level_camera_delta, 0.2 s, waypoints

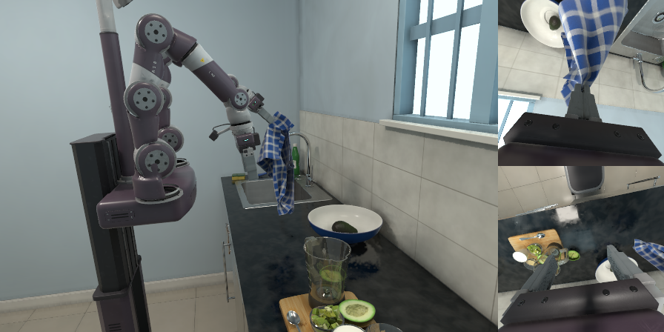R -9 241 923, 14 99 2, -14 0 99, 94. L 82 118 1290, 69 69 19, -23 -3 97, 4. Camera 1513, -1 24 97, 100 6 0

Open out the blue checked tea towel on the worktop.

R501500499500500502500 L498460506502499487502
